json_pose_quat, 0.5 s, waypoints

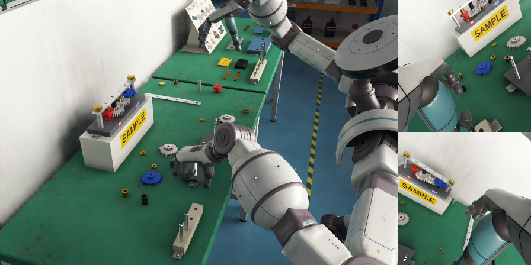R 683 -117 371, 0 0 -100, 100 0 0, 119, tips 21 -13 152, 30 130 154, 6 130 155. L 604 375 121, 11 -1 -99, -99 9 -11, 21, tips 24 -29 134, 25 -87 135, 9 -54 93. Base. Camera 266 1194 877, 30 -78 -55, -93 -36 0
{"right": {"position": [0.683, -0.117, 0.371], "rotation": [0.000, -0.707, -0.707, 0.000], "gripper": 0.119, "thumb": [0.021, -0.013, 0.152], "index": [0.030, 0.130, 0.154], "middle": [0.006, 0.130, 0.155]}, "left": {"position": [0.604, 0.375, 0.121], "rotation": [0.037, -0.673, 0.738, -0.038], "gripper": 0.021, "thumb": [0.024, -0.029, 0.134], "index": [0.025, -0.087, 0.135], "middle": [0.009, -0.054, 0.093]}, "base": [0.000, 0.000, 0.000]}

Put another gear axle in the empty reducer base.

{"right": {"position": [0.683, -0.118, 0.371]}, "left": {"position": [0.581, 0.480, 0.103], "rotation": [0.038, -0.722, 0.690, -0.035], "gripper": 0.022}}
